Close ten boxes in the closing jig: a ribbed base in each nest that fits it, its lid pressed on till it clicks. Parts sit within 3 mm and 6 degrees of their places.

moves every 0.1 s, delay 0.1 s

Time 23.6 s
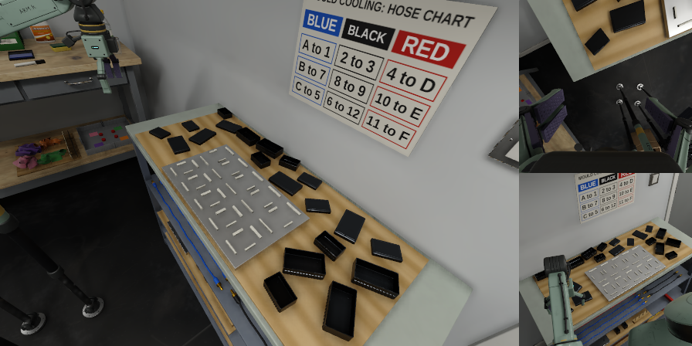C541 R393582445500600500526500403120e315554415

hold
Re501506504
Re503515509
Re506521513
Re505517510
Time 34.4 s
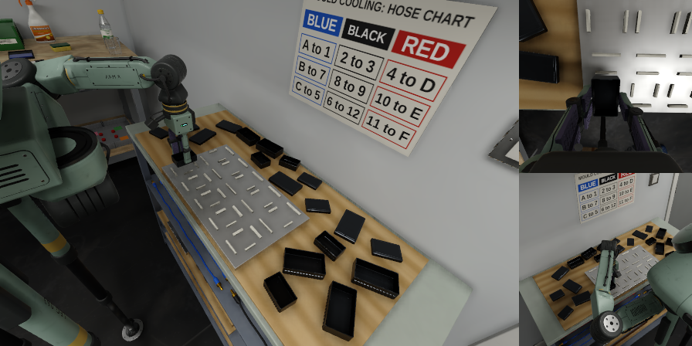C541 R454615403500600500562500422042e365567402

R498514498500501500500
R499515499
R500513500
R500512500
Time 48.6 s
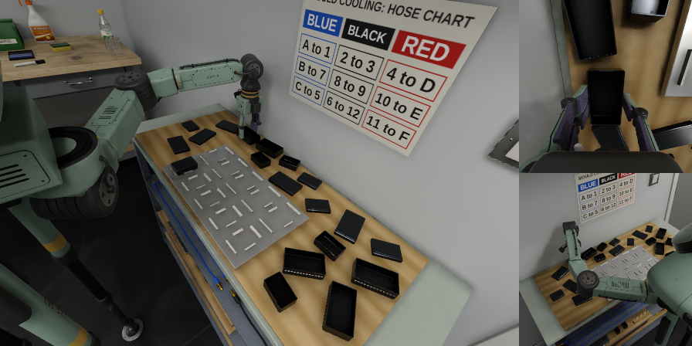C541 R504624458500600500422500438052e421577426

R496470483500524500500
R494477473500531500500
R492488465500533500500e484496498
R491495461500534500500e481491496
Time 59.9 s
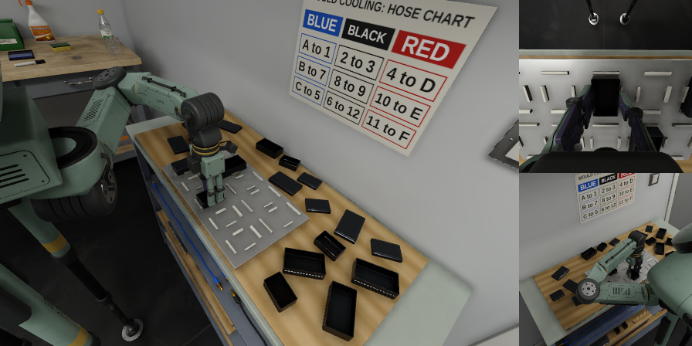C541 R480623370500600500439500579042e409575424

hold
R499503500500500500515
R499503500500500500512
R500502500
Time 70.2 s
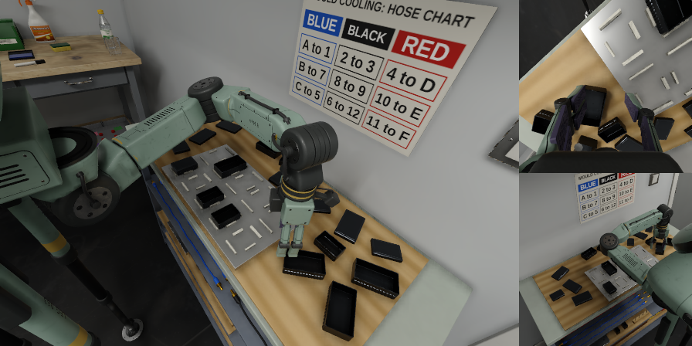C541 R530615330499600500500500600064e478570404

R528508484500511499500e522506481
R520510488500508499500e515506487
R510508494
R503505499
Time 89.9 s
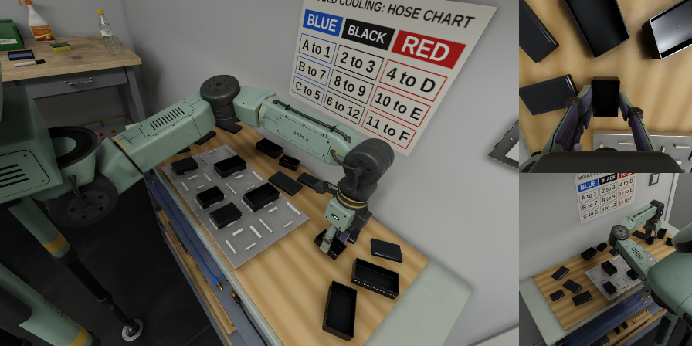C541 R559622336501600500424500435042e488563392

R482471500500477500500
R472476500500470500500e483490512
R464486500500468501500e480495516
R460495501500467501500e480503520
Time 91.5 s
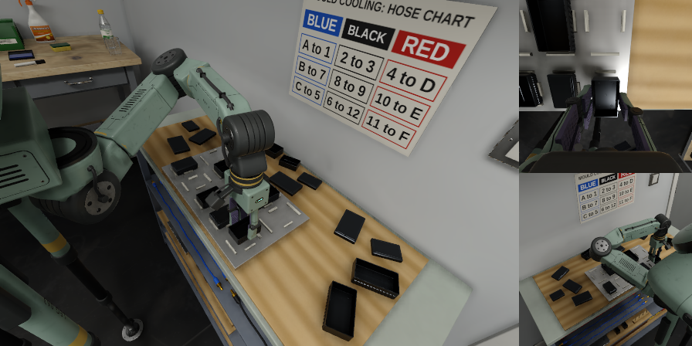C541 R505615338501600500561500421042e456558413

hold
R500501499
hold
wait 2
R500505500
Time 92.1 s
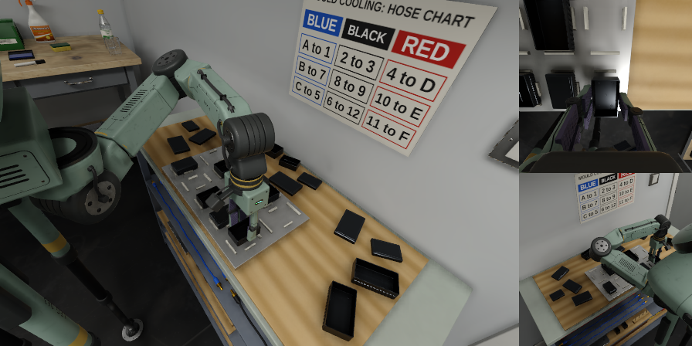C541 R505616337501600500561500421042e456558414

R500510500
R500513500
R500514501
R500513500
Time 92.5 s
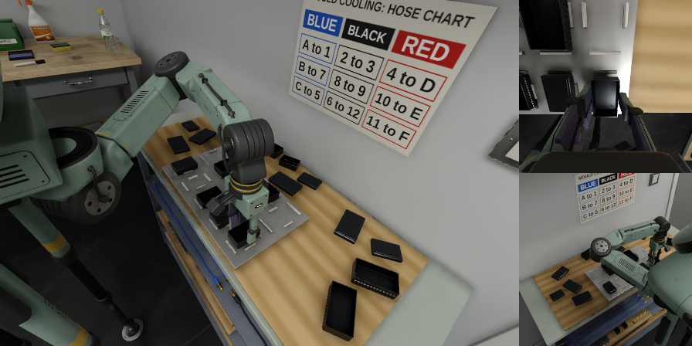C541 R505619337500600500561500421042e457560414

R500511500
R500507500
hold
hold
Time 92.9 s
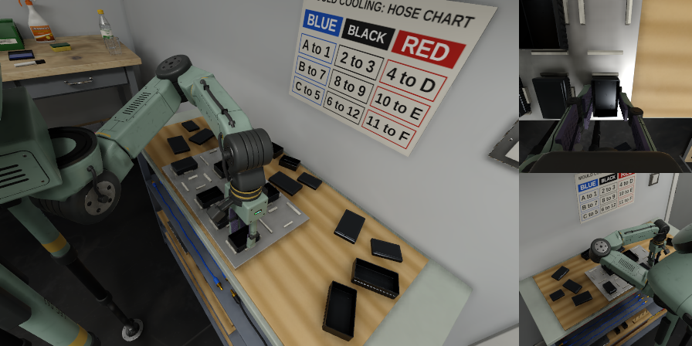C541 R505623337501600500561500421042e457561414

R500503500500500500522
hold
hold
hold
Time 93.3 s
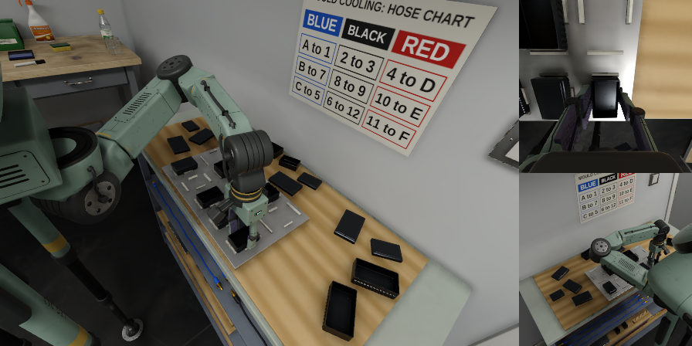C541 R505624337500600500561500421049e458562414

hold
hold
R500494500
R500484500
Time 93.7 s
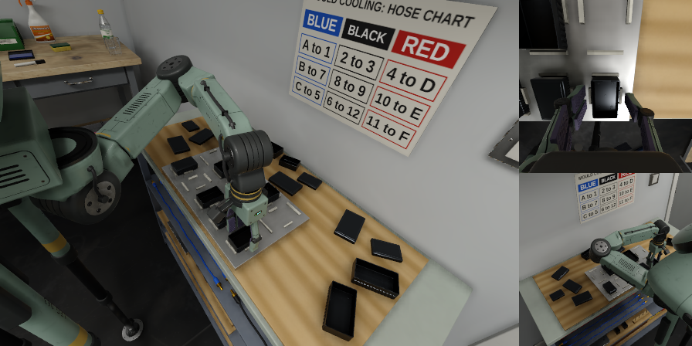C541 R505624337500600500561500421064e457562414

R509478494500497500500
R524481483500492500500e529499486
R536487474500489501500e544501478
R542495470500488501500e544496472
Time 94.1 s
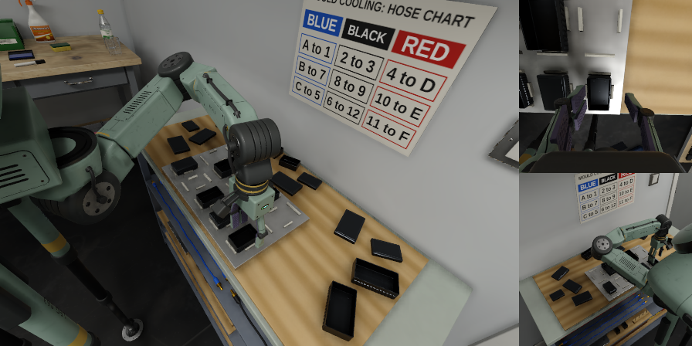C541 R509616334501600500565500424064e462560411

R544498468500487500500e542494468
R545499467500486499500e544508468
R545500468500486499500e542511467
R544501469500487499500e535504465
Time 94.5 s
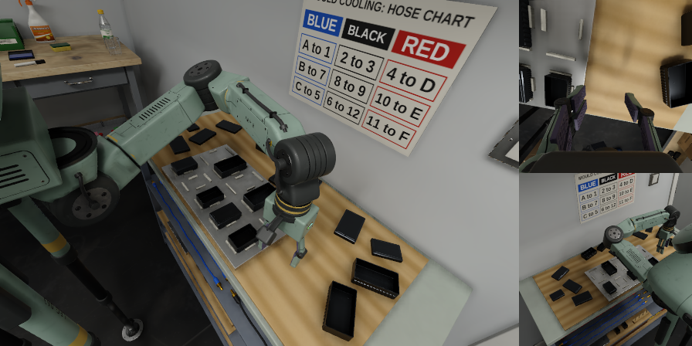C541 R527614321499600500578501438064e481560397

R544501469500487498500e531500463
R543501468499487498500e528501462
R542504470499488499500e526503462
R535509476500491499500e520505468
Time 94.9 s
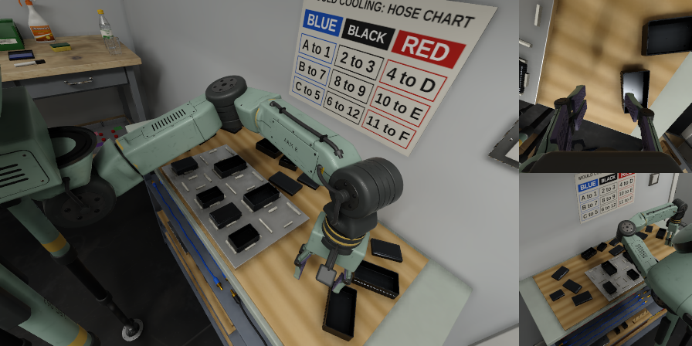C541 R545615307499600500589501454064e495561381

R524510483500495499500
R512508492
R504505499
hold
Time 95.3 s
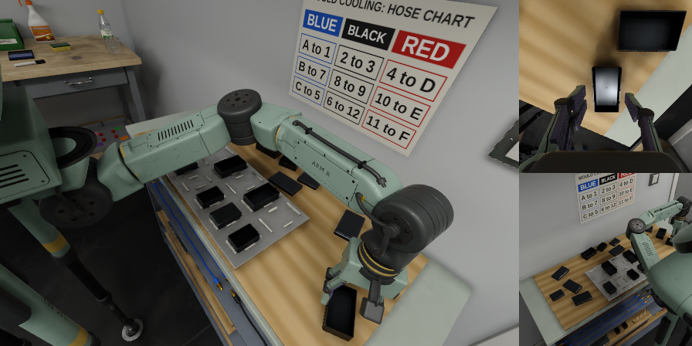C541 R556618299499600500593501462064e501564370

R500502500500499499500
hold
hold
hold
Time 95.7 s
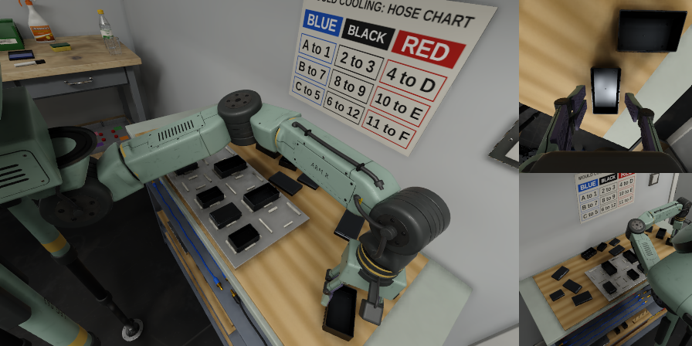C541 R556619299500600500593500463064e501564371

R500505500
R500511499
R500515500
R500515500
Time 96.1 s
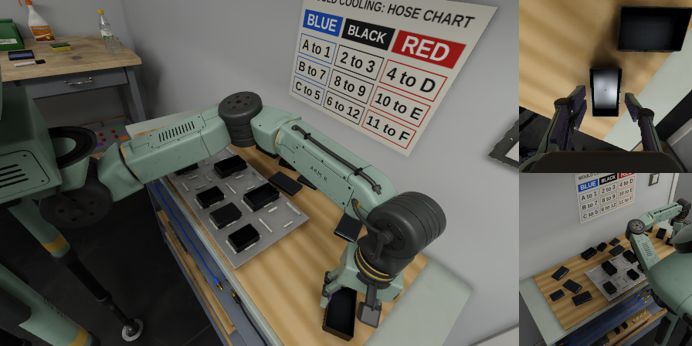C541 R556622299500600500593500463064e502565371

R500512500
R500509500
hold
hold
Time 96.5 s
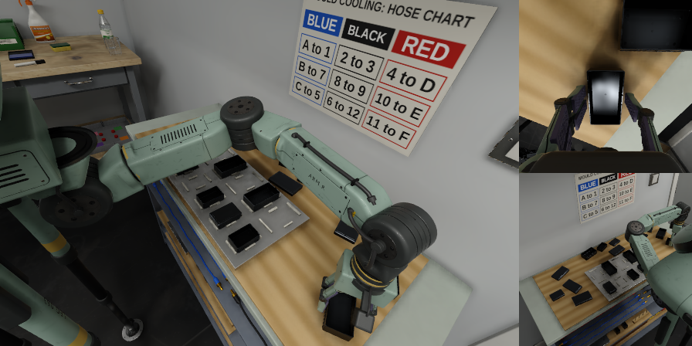C541 R556627299500600500593500463064e502568371

R500500500
hold
R500500500500500500479
hold
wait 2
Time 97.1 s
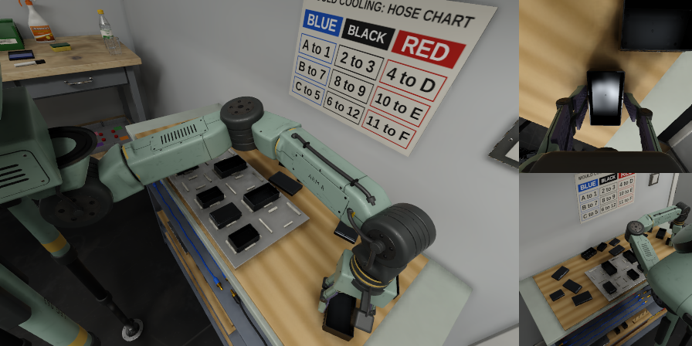C541 R556627299500600500593500463058e502568372

hold
hold
hold
hold
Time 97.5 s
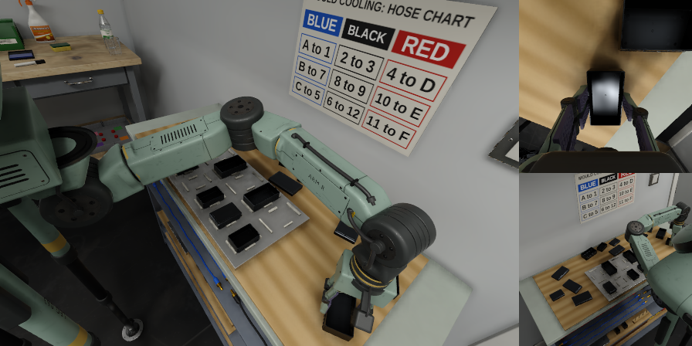C541 R556627299500600500593500463052e502568372

hold
hold
R500489500
R499477502500501500500e496486499
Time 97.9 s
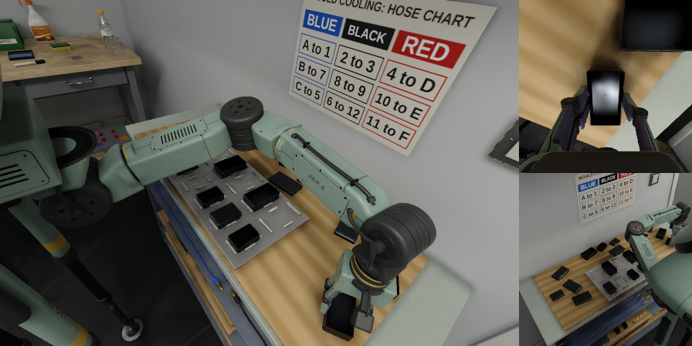C541 R556627299500600500593500463052e502568372

R493467512500505500500
R487466526500509501500
R481476539500512501500
R477490546500513501500e473497540
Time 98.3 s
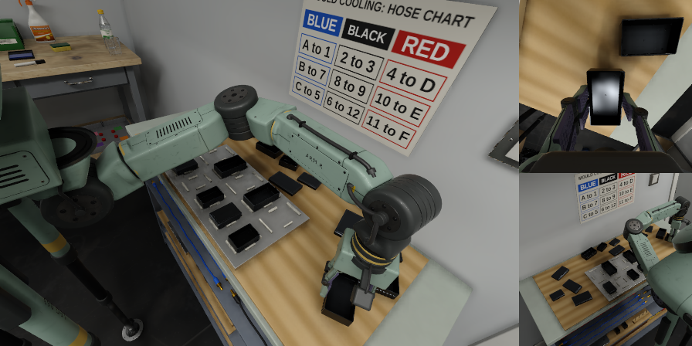C541 R553615304500600500590500456052e498562376

R476498549500513501500e469501543
R475500551500514501500e466503542
R474501552500514501500
R474501550501513501500
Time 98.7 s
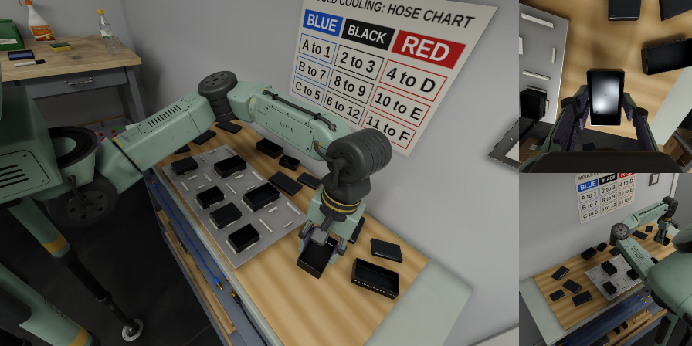C541 R544612325501600500580499440052e486562394

R474501551501513501500
R475502550500513501500e461509531
R478505544500510501500e463508526
R482508536500507500500e470509519
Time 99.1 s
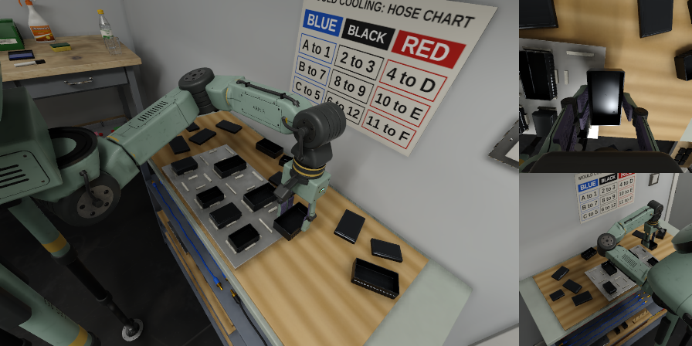C541 R534612346500600500567500426052e470566409

R490507521501504500500
R496505509
R499504501
hold
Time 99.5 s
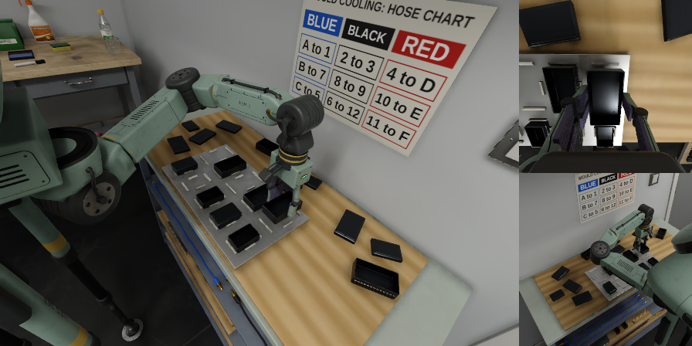C541 R529615356500600500562500421052e462569415

hold
hold
R500505500
R500511500
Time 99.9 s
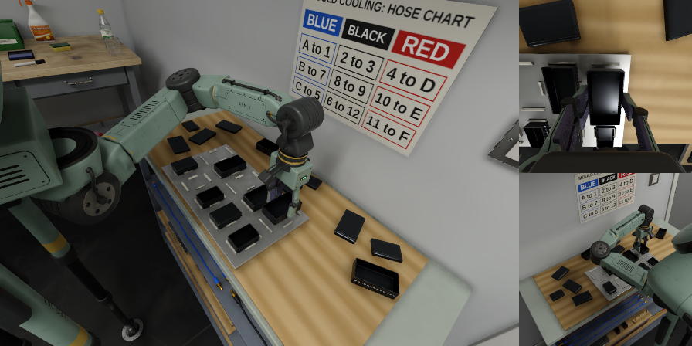C541 R529616356500600500562500421052e462569415

R500514500
R501514500
R500514500
R500512500
